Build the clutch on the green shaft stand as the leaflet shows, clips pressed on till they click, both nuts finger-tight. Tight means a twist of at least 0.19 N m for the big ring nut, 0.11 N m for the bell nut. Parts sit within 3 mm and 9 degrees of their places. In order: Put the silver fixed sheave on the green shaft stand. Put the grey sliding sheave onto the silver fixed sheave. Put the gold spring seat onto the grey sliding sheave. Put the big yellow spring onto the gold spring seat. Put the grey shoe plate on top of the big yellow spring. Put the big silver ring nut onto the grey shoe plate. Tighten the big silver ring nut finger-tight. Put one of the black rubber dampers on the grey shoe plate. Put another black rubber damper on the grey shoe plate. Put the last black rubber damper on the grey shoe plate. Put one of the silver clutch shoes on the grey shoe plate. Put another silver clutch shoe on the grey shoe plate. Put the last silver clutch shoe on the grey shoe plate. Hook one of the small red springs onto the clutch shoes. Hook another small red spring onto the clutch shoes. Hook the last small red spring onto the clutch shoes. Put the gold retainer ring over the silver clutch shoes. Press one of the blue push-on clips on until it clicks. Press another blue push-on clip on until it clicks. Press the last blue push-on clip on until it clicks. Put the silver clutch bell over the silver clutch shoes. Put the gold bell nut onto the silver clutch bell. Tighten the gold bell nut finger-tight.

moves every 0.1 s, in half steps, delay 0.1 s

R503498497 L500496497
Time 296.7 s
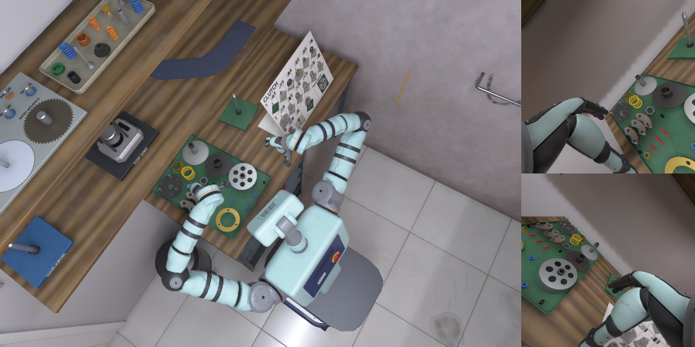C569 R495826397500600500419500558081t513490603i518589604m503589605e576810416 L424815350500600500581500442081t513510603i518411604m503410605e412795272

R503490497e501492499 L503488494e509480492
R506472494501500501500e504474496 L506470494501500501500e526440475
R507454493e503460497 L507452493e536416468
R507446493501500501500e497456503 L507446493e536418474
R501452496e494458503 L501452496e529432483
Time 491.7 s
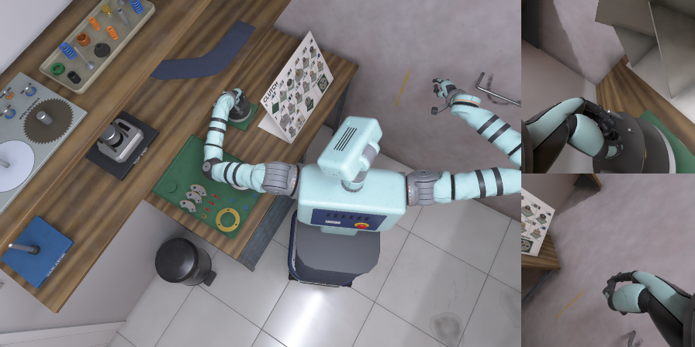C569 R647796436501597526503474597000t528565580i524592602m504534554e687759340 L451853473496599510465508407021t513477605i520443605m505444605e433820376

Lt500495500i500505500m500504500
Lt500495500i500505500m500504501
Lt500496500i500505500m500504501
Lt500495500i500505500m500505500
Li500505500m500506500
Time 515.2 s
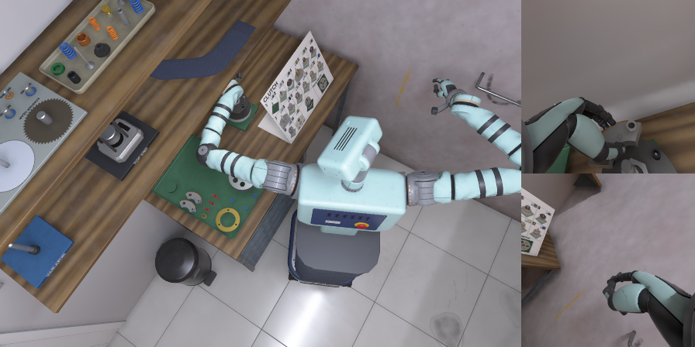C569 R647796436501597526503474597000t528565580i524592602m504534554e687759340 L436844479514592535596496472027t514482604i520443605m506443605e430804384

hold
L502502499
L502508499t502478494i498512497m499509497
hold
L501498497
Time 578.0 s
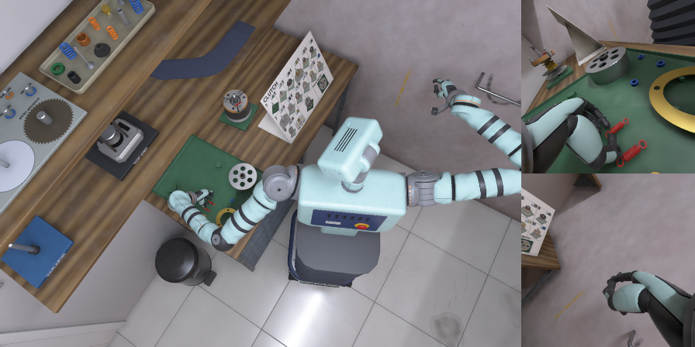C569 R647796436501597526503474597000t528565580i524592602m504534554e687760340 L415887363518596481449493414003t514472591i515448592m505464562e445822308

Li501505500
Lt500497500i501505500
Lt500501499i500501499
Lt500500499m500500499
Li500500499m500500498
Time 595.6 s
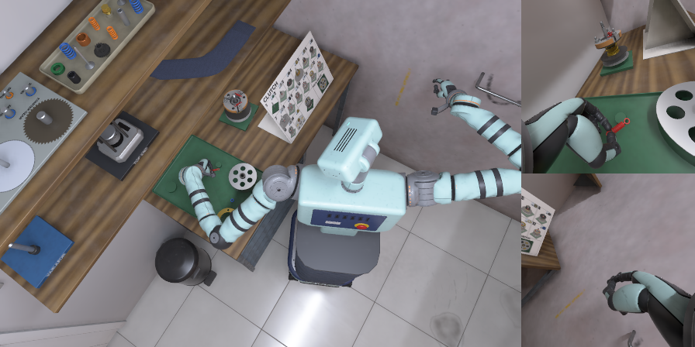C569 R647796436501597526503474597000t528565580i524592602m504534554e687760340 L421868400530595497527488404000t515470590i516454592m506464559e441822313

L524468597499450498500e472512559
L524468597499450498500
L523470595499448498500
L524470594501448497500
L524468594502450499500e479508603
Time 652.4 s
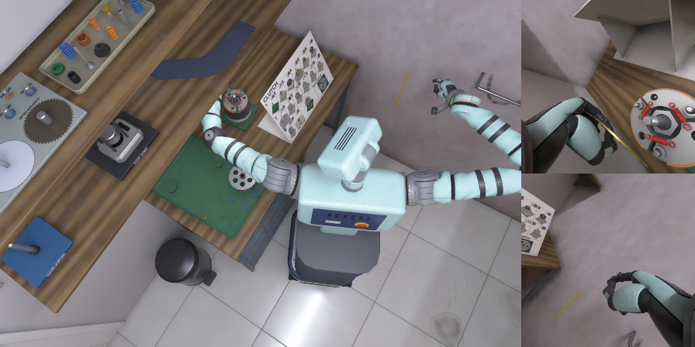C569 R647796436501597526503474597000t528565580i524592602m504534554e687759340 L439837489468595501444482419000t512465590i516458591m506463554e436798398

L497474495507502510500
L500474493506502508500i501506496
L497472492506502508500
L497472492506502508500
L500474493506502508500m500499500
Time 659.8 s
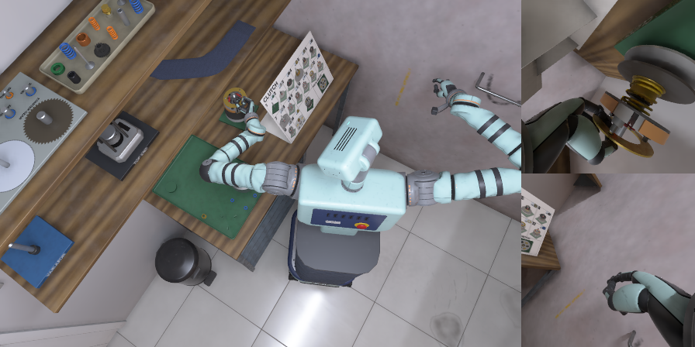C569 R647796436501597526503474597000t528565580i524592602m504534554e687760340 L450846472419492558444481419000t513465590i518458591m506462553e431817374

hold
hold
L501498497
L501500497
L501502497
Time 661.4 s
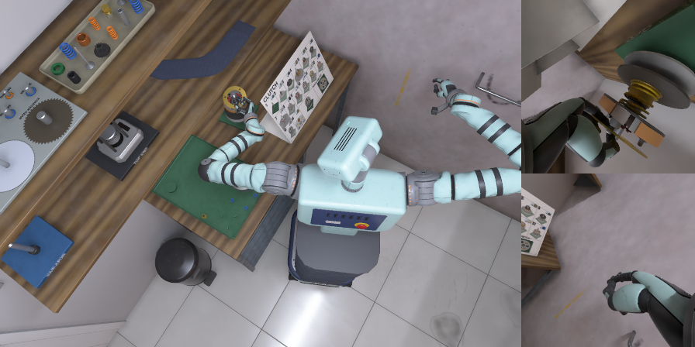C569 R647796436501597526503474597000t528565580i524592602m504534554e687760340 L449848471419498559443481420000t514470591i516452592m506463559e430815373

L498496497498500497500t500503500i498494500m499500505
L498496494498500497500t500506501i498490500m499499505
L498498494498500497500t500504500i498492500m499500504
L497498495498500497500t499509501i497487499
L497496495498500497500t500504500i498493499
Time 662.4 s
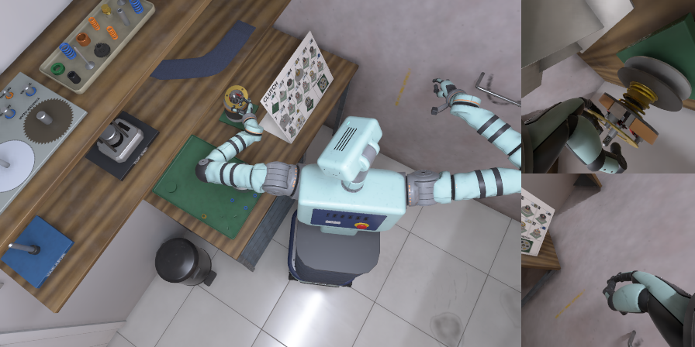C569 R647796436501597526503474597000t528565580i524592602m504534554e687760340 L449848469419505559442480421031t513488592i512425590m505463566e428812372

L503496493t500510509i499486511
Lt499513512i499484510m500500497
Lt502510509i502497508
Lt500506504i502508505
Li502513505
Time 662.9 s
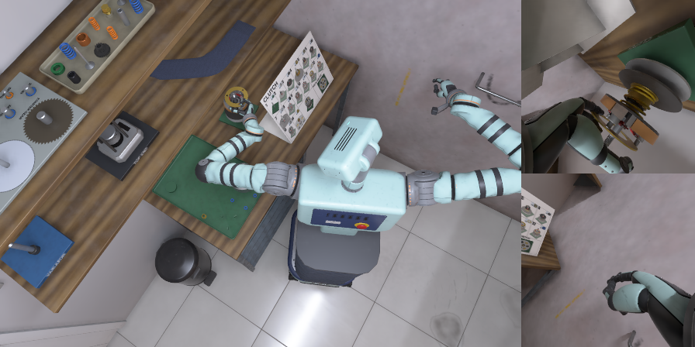C569 R647796436501597526503474597000t528565580i524592602m504534554e687760340 L449848468419506559441480421055t514503604i512409603m505463562e428812372

Li501510503
Li501507502
Li500504501
L501496497498500501500
L502494496492500506500i499500500m501500500
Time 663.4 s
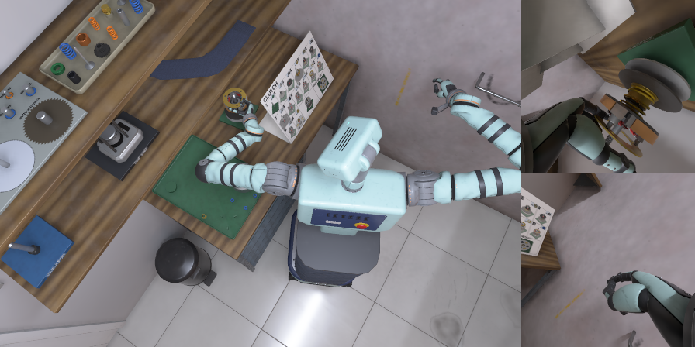C569 R647796436501597526503474597000t528565580i524592602m504534554e687760340 L449848468419506559442480421050t513504605i514421607m505463562e428812372

L505492497487500509500i499499500
L505490497487500509500i499498499
L507492493490500507500i499498499
L511494491493500504500i499497499m499500500
L514496488495500503500i499495499
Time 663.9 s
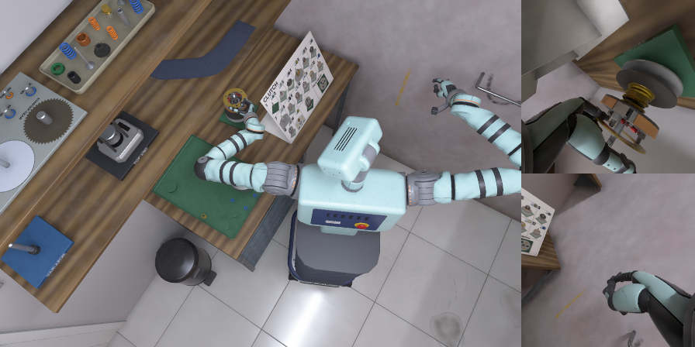C569 R647796436501597526503474597000t528565580i524592602m504534554e687760340 L450847468419506558443469424049t513505605i513422607m506463562e428809373

L516496484497498502500i499494498
L517496482i499494498
L519498478
L519498475i500496498
L521498474i500496498m500500501
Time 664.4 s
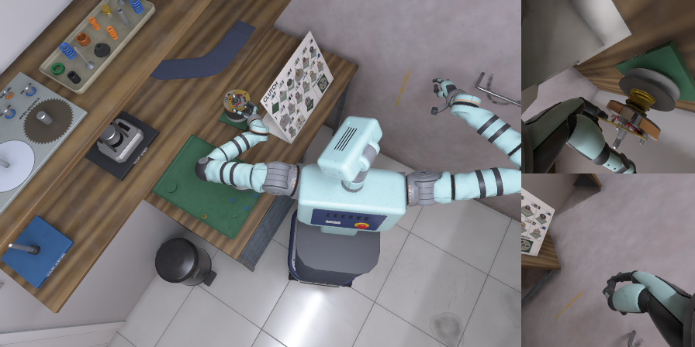C569 R647796436501597526503474597000t528565580i524592602m504534554e687760340 L455847464418506557444466424051t513505605i512418606m505464562e428811373

L517496479i500496497
hold
L501484497i500498497
L499458498499500498500
L493446500494496492500m500500499
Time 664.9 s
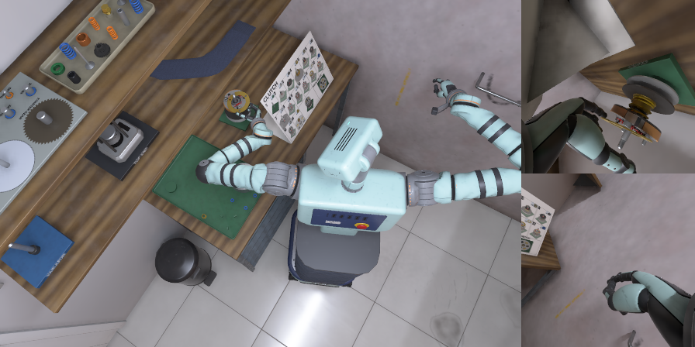C569 R647796436501597526503474597000t528565580i524592602m504534554e687760340 L458846460418506557444466424053t513504605i513415603m505464563e428813371

L484454506489490481500i500500501e488454511
L479468509485488474500i500501502
L478480510484486472500i500502502
L478488510486486471500i500503502
L479490509487486470500i500503501
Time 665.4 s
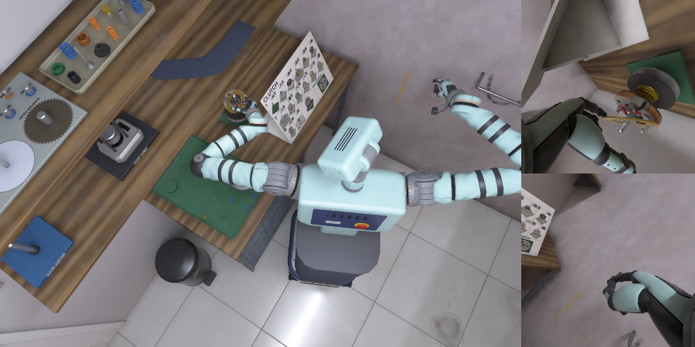C569 R647796436501597526503474597000t528565580i524592602m504534554e687760340 L453837462417530547445468423053t513504605i513415604m505464562e425800374

L482488509487486470500
L485488510488488467500i500502501
L486490512489488469500
L489490512491488468500
L492490513492488467500
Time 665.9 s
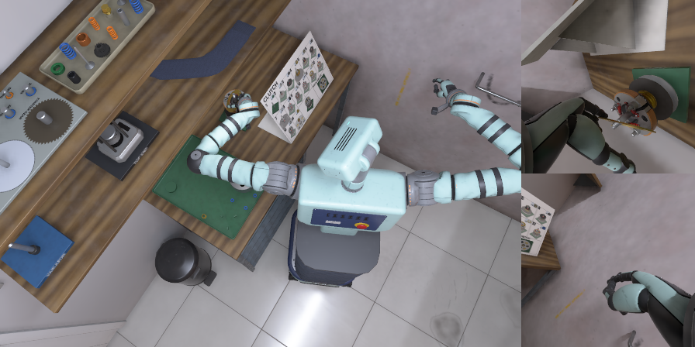C569 R647796436501597526503474597000t528565580i524592602m504534554e687760340 L449836465425558532446474420052t513504605i513417606m505464562e425794375

L494492513493488468500
L494490513493488468500i500501499
L496490512495486467500
L496490512495486467500i500499499
L494490513495488467500
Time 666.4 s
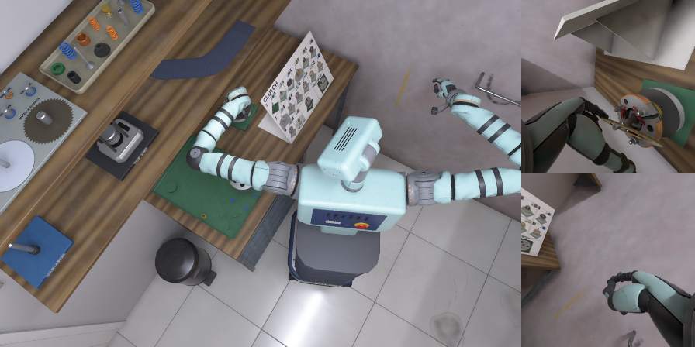C569 R647796436501597526503474597000t528565580i524592602m504534554e687760340 L448835468443580519450485415051t513504605i513419605m505464562e425792377

L494492513494488466500i499498500
L494492513493488468500
L494492513495488467500
L496492512495488467500
L494492513493488468500
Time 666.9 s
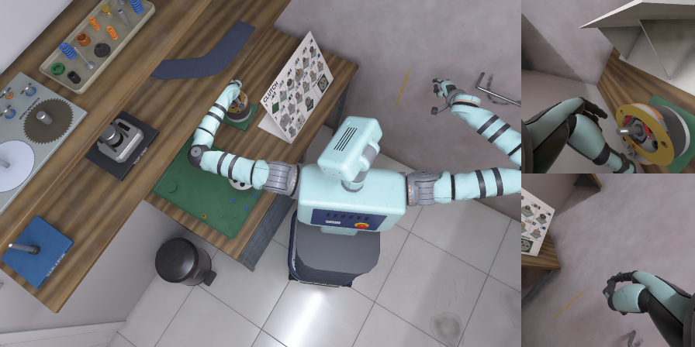C569 R647796436501597526503474597000t528565580i524592602m504534554e687760340 L448834472470595508457494410052t513505605i512416605m505464562e426793380

L493494512493488468500i501500500
L495494511496488469500
L495494511496488472500
L496496508496492479500
L499496503498496489500
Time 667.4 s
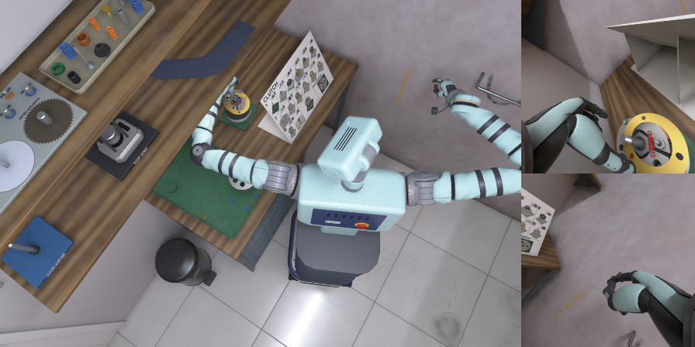C569 R647796436501597526503474597000t528565580i524592602m504534554e687759340 L447833476498600500466500406052t513504605i513417605m505464562e428796383

hold
L501496497
hold
Lt500501500i500499500m500500501
Lt500507498i501492497m500497509
Lt499516494i502483492m499482527
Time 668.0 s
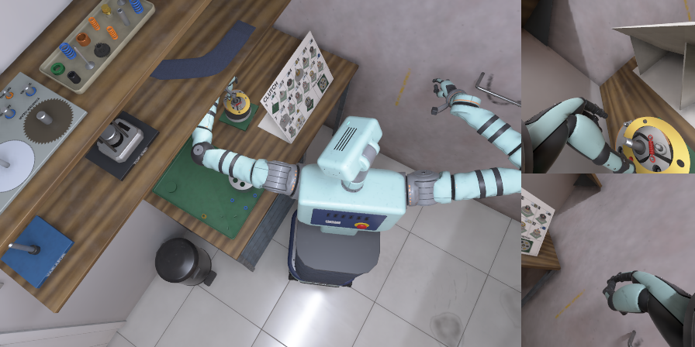C569 R647796436501597526503474597000t528565580i524592602m504534554e687759340 L447833476500600500467500406053t513505605i513416605m505464563e428796383

Lt500522488i504478487m498448533
Lt500520486m499436520
Lt499512490i503488491m500443501
Lt500505495
Lt500502498
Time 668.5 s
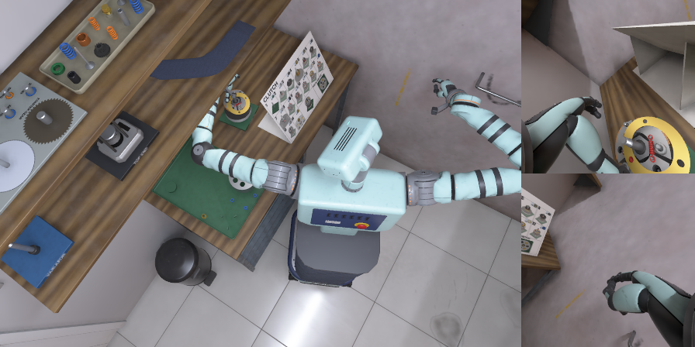C569 R647796436501597526503474597000t528565580i524592602m504534554e687759340 L447833476500600500467500406081t512530590i517392591m503397594e428796383

Lm500496498
L501500494503506501500t500497503i500502502m500501502
L505506489505516504500t500495503i500504503m500502501
L508512487507524507500t500499500i500502501m500501501
L510516486508530509500t500498501i500503502m500502501
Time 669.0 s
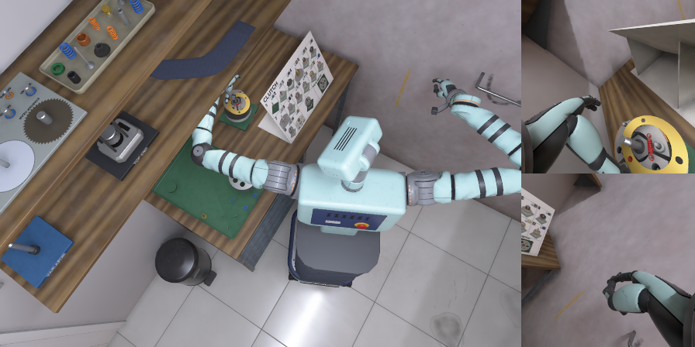C569 R647796436501597526503474597000t528565580i524592602m504534554e687759340 L448834475498600502460501409081t513528592i518392592m504391592e427798381

L509516484510534508500t500490506i500508504m500505502
L509516484509534506500t500500501i500499500m500500501
L509520484507532507500t500495503i500503502m500502501
L507526486507528507500t500505498i500497499m500499501
L507534488505520504500t500499501i500502502m500501501
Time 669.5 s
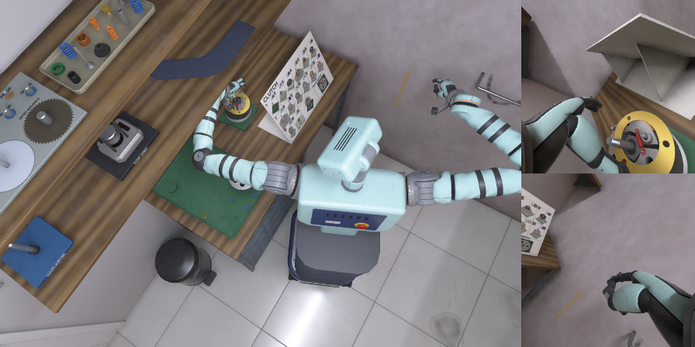C569 R647796436501597526503474597000t528565580i524592602m504534554e687760340 L450840472493599512434505425081t513524595i518396594m504394594e428804378

L504540492502510503500t500504498i500498499m500499500
L504536495
L503518498
hold
hold
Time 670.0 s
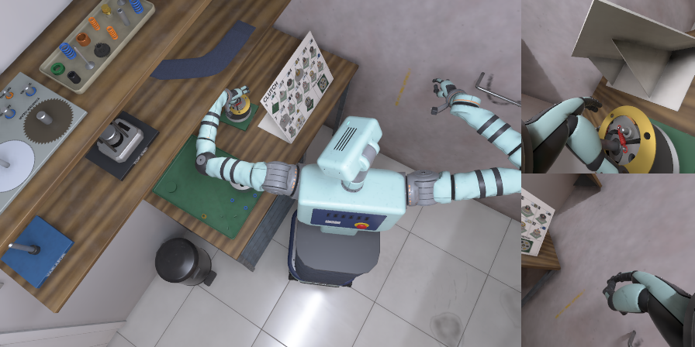C569 R647796436501597526503474597000t528565580i524592602m504534554e687760340 L451849471492599514428504430081t513527593i518394593m504393594e429809378

hold
hold
L498510497t500499501i500501501m500501501
L498522497
L499520496502500499500
L501514497
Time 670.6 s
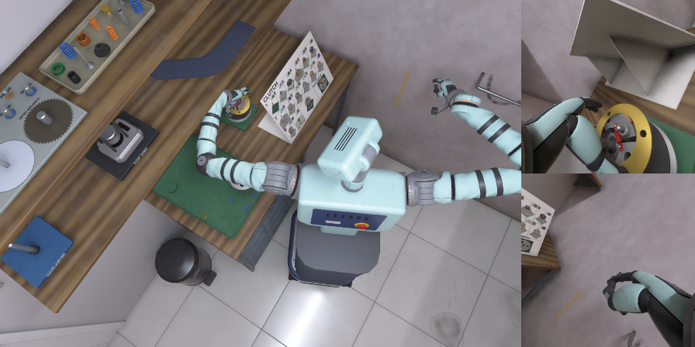C569 R647796436501597526503474597000t528565580i524592602m504534554e687760340 L450852471492599514429505430081t513527594i518395594m504394595e429811377

L501506497
L501500497
hold
Lt500498501i500504503m500503502
Lt500493504i500510506m500509506
Lt500489507i500513509m500512508
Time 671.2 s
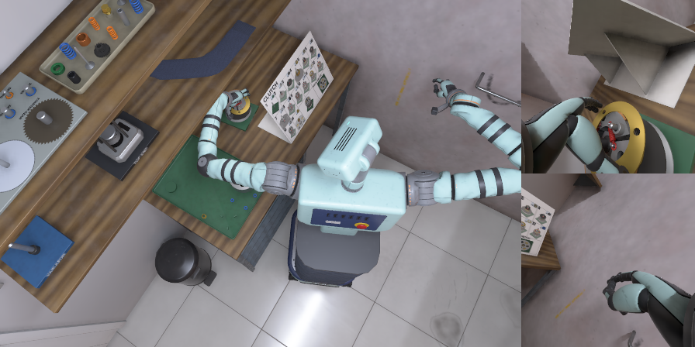C569 R647796436501597526503474597000t528565580i524592602m504534554e687760340 L450854471493599515429505430081t513526594i518397596m504396596e430812377

Lt500490506i500507505m500511507
Lt500497503i500499499m500505503
Lt500503497i500509503m500500499
Lt500500499i500510504m500501499
Lt501497500i500510504
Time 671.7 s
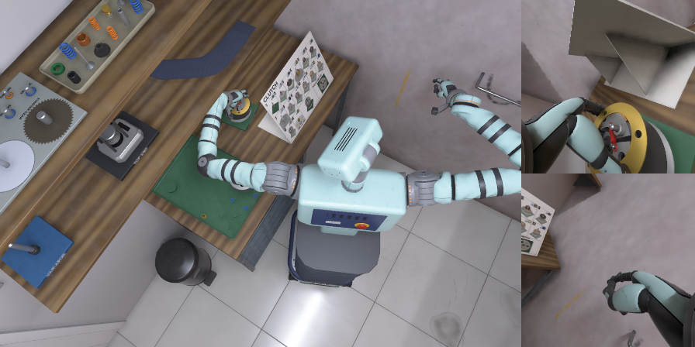C569 R647796436501597526503474597000t528565580i524592602m504534554e687760340 L451853471493599515429506430081t512523597i518404601m504404602e430812377

Lt501495502i500506502m500501500
hold
Lt499498500
hold
Lt499499500
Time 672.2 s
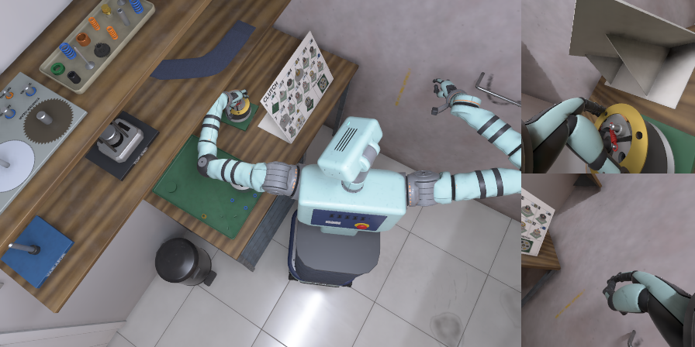C569 R647796436501597526503474597000t528565580i524592602m504534554e687760340 L450853470493599515429506430081t513521597i518405601m504405602e430812377

hold
hold
L499500498
L499496498
L499494498t499497501i500505502
L499492498
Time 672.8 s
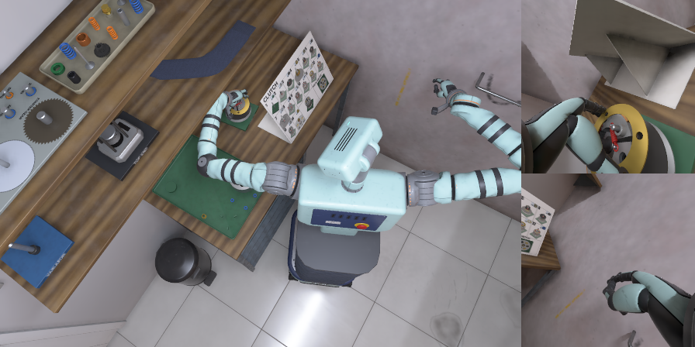C569 R647796436501597526503474597000t528565580i524592602m504534554e687760340 L450852471493599515429506430081t513521597i518406602m504405602e429811377

L499490498
L501490497i500503501m500502501
L502492499t500496502i500508503m500505503
L500492500t501495502i500507502m500505502
L502492499t501494503i500507502m500505502
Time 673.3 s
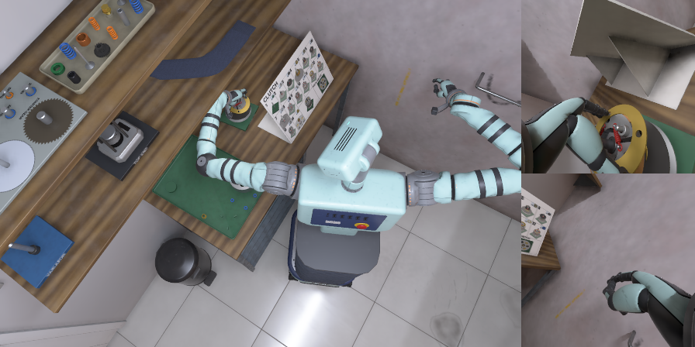C569 R647796436501597526503474597000t528565580i524592602m504534554e687760340 L450851471493599515429505430081t513516599i518416606m504409604e429810377

L501494497t500494503i500505501m500504501
Lt499494502m500504501
Lt499494502i500503500m500504501
Lt499497501i500499499
Lt499501500i500486496m500495499
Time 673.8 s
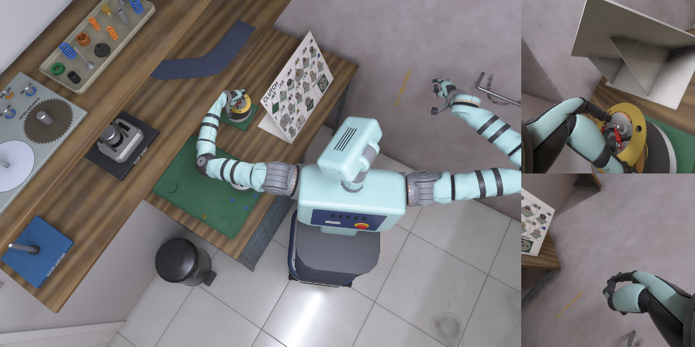C569 R647796436501597526503474597000t528565580i524592602m504534554e687760340 L450850470493599515429505430079t513511602i517426608m504414605e429810377

L502496499502500499500t499501501m500493499
L502494499505502497500
L501492497507502493500i500492498m500498500
L499492496509502492500i500492497
L499492496507502493500t500503498i500492496m500498498
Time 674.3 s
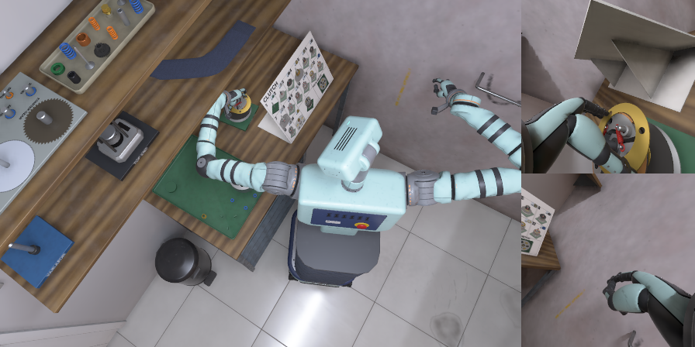C569 R647796436501597526503474597000t528565580i524592602m504534554e687760340 L450849471498598520428512431081t513513602i517411604m504408604e429811375

L499490496t500508496i500489494m500492495
Lt502513492i500486491m500489492
Lt499513492i500487491m500488492
L502496499499502503500t498508493m500491493
L502496499498510504500t499504495
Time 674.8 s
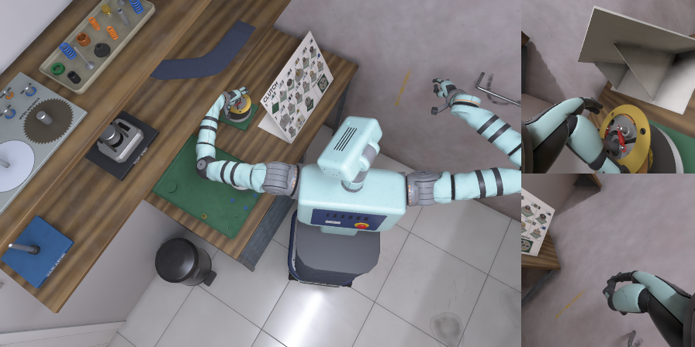C569 R647796436501597526503474597000t528565580i524592602m504534554e687760340 L450849470499598521428513432081t512527594i517394594m504395595e429811375

L503496501496516505500
L504498502496520508500t501501499
L504498502495522511500
L503498501494522509500
L503498501496520508500
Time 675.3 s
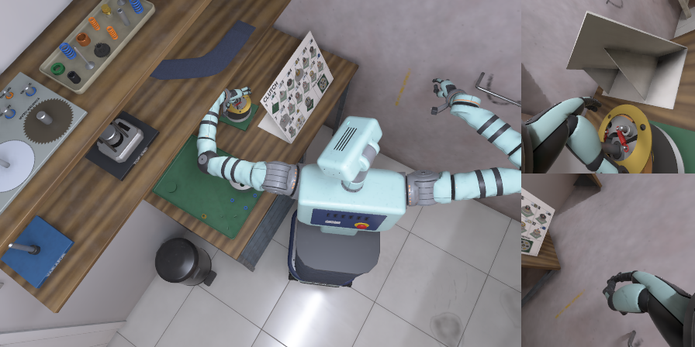C569 R647796436501597526503474597000t528565580i524592602m504534554e687760340 L451849471495598517416505447081t513528592i517393593m504392593e431810381

L504498502496520508500
L503496501496516505500
L502496499498508504500
hold
hold
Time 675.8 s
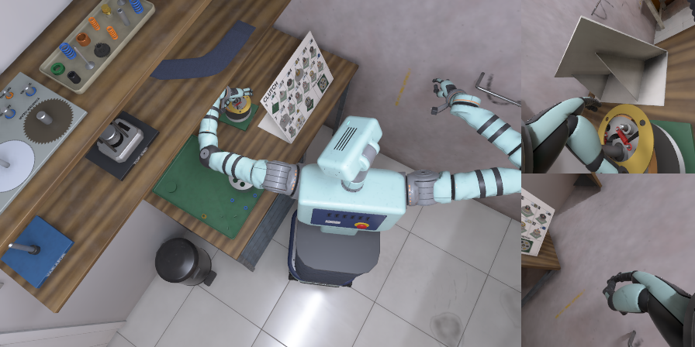C569 R647796436501597526503474597000t528565580i524592602m504534554e687759340 L451849472493599515410500456081t513529592i517393593m503392593e432809385

hold
L501500497499510503500t500499501i500501500m500501501
L502504499496520505500
L503506501496526508500
L503506501496526508500
L502508499496520508500
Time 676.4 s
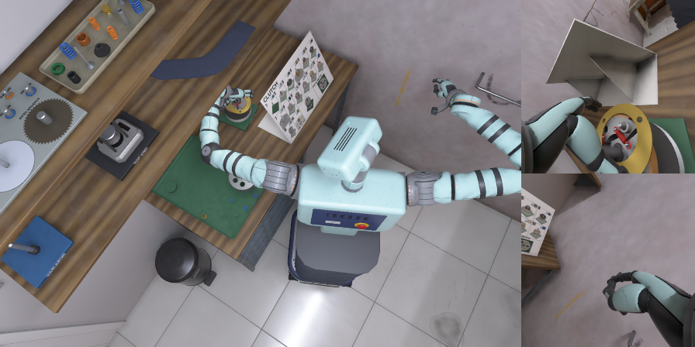C569 R647796436501597526503474597000t528565580i524592602m504534554e687760340 L451851472491599514404495471081t513528592i517394593m503393594e435809390

L502512496496516505500
L501512497
L501510497
L501506497
hold
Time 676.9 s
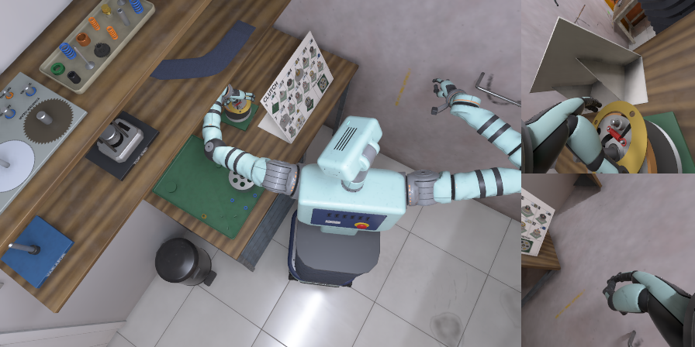C569 R647796436501597526503474597000t528565580i524592602m504534554e687759340 L452854472489599513402492480081t513528592i517394593m503393594e436810392

hold
Lt500498501i500501501m500502502
Lt500493505i500507505m500508506
Lt500489507i500510508m500512508
Li500510507m500511507
Lt500497503i500504503m500505503
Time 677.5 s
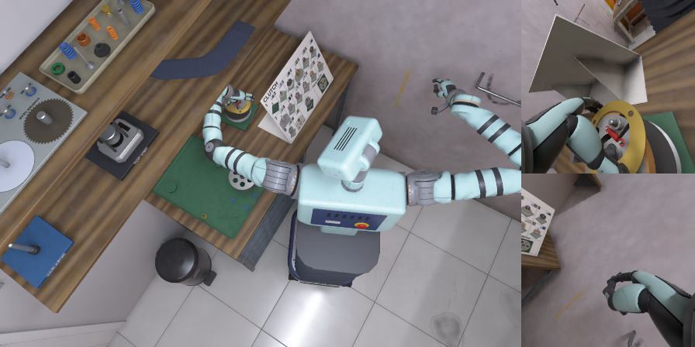C569 R647796436501597526503474597000t528565580i524592602m504534554e687759340 L451854472489599513402492480081t512522597i517400598m504402600e436810392

Lt500504497i500502500m500499499
Lt500501499i500504502m500499499
L499498498t501497501i500505502m500501500
Lt500494503i500506503m500502501
Lt500494503i500506503m500503501
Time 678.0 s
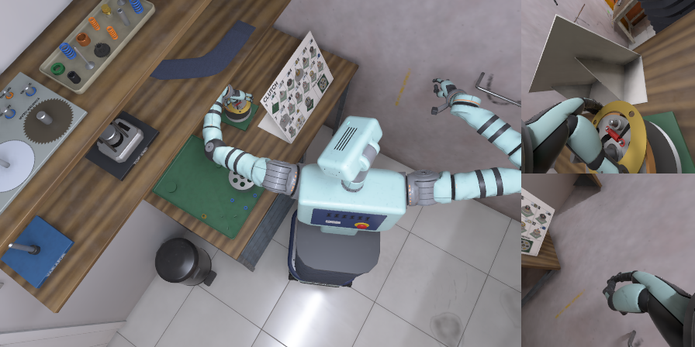C569 R647796436501597526503474597000t528565580i524592602m504534554e687759340 L452854472489599513402492480081t513522597i518403600m504404602e436810392

Lt500494502i500508503m500504501
Li500509504m500504502
Lt500495502i500510504
Li499509504
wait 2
L501496497t499497501i500510504
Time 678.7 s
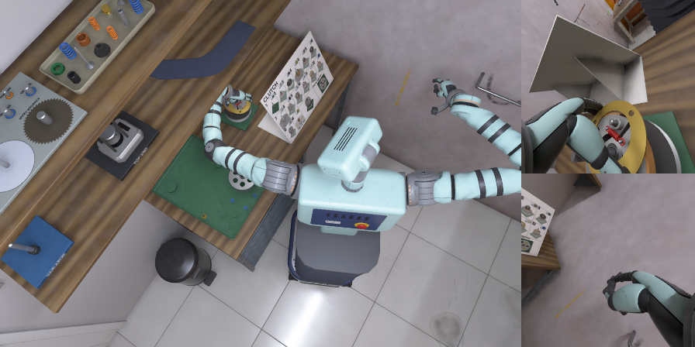C569 R647796436501597526503474597000t528565580i524592602m504534554e687759340 L451854472489599513402492480081t513519598i518402600m503406603e436810392

L499492498
L499488498
L499486498
L501488497t499497501i499511504
L499490498t500493503m500504501
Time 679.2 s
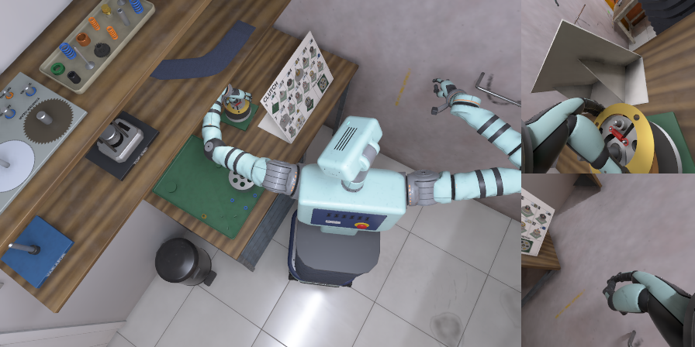C569 R647796436501597526503474597000t528565580i524592602m504534554e687759340 L451852472489599513402492480081t512517599i518411603m503409604e436809392

L499492498i500504502
Lt501495502i500504502m500503501
Lt500496501i500505502m500503501
Lt500498501i500504502
Li500504501m500503500
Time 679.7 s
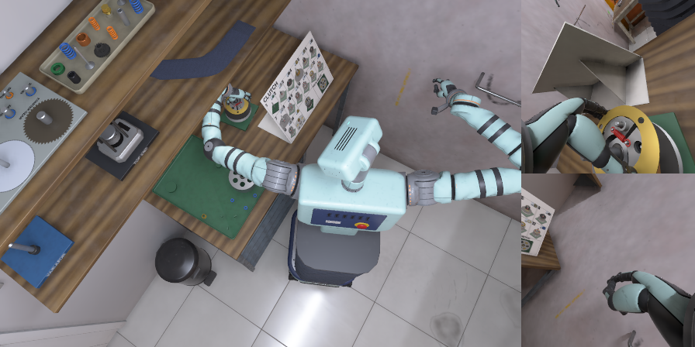C569 R647796436501597526503474597000t528565580i524592602m504534554e687759340 L451851472489599513402492480081t513511602i518413605m503414605e436809392

L498494497t499502500i500499500m500498499
L498492497t501508497i499491495m500490495
L499492498t503513494i499486492m500485493
Lt502511494i500489493m500486493
L502486499t500506496i500491494m500492496
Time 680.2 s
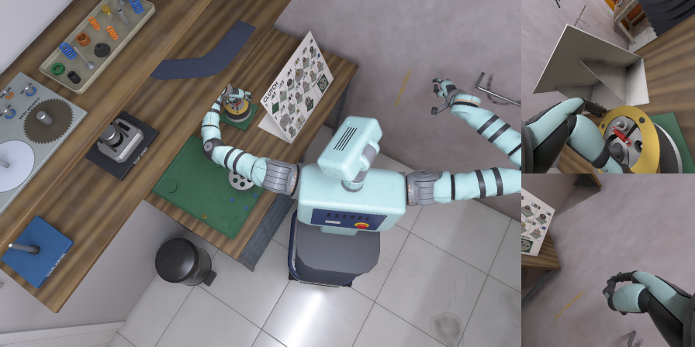C569 R647796436501597526503474597000t528565580i524592602m504534554e687759340 L451850472489599513402492480081t515522598i517403601m503401599e435808392

L501474497t498502498i500494495
L501462497i500496496
L501454497500498500500t499498501i500503501m500503502
L501456497499484498500t500492505i501509505m500508506
L498466497498468494500t500490506m500507505
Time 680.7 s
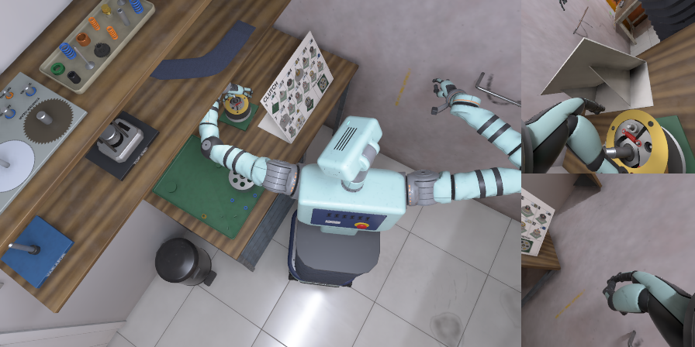C569 R647796436501597526503474597000t528565580i524592602m504534554e687759340 L451842472489599512403492478081t513523596i517404601m503399598e434805392

L497476495496456491500t500493503i500510504m500502500
L497482495496450491500t500502498i500501500m500503501
L497484495498446489500t500501500m500505503
L498484494497446488500m500504503
L497484492495448489500m500504502
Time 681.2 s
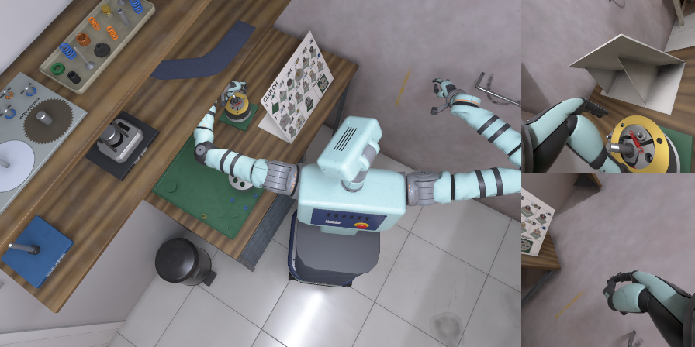C569 R647796436501597526503474597000t528565580i524592602m504534554e687759340 L450837471495600504425498434081t513517600i518413605m503408604e428799383

L496486493496450491500t500497501i500497499
L497488495497460492500t500495502
L499490496498470494500e494490487
L501494497499484496500
hold
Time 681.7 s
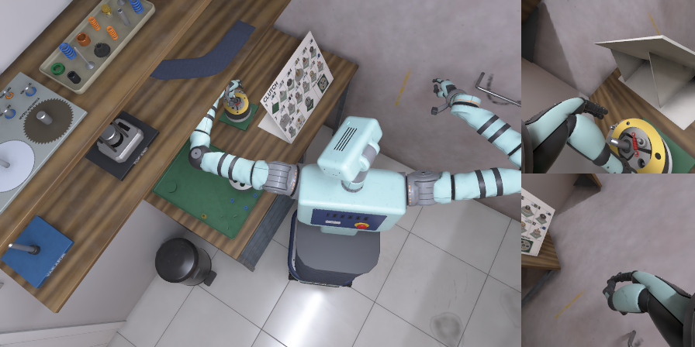C569 R647796436501597526503474597000t528565580i524592602m504534554e687760340 L450835470501600500451500413081t513512603i518410604m503410605e426795379

hold
hold
L502496492508500512500t500495502i500506502m500505501
L504498488517500525500t500490502i500511502m500511501
L506500484523502535500i500509501m500506500
L507498481529504540500t500490502i500506501m500503500e490490463
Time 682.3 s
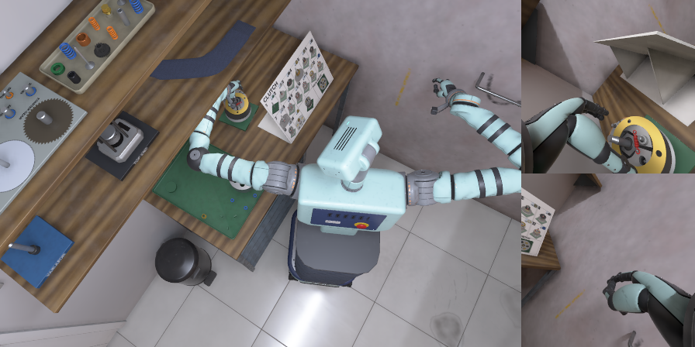C569 R647796436501597526503474597000t528565580i524592602m504534554e687760340 L450835469488599509451502413075t513505605i518418606m503417605e424792374

L508500480533504545500t500499500i500499499m500501500
L508502480533504545500t500497500i500501500m500502500
L509504482533504545500t501484500i500510500m500507500
L508504483533504545500t500500499i500501500m500503500
L505502482533502545500t500492500i500507500m500505500
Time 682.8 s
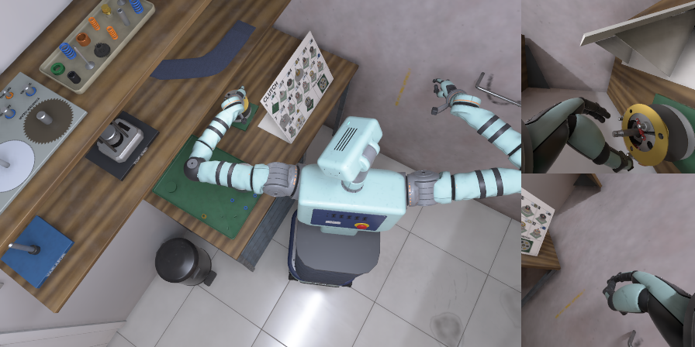C569 R647796436501597526503474597000t528565580i524592602m504534554e687760340 L451835465451579538446507416057t513493606i518425606m503422605e423798365

L504504481534502547500t500508499i500495499m500499500
L505504482534502547500t500506499
L505504482534502547500
L503506483534502547500
L502508484533504545500
